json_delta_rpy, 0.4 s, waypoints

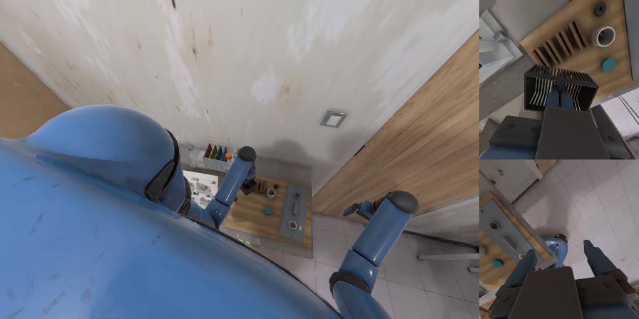R 547 -251 216, 0 0 -100, 0 -100 0, 94. L 418 263 178, 0 0 -100, -31 -95 0, 7. Base. Head 38 55. Camera 87 44 936, 45 35 -82, 62 -79 0

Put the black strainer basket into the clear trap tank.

{"right": {"position": {"x": 0.0, "y": 0.1, "z": 0.0}}, "left": {"position": {"x": 78.7, "y": 106.9, "z": 31.2}, "rotation": {"roll": 0.2, "pitch": 0.1, "yaw": -13.3}, "grip": 0.00}}
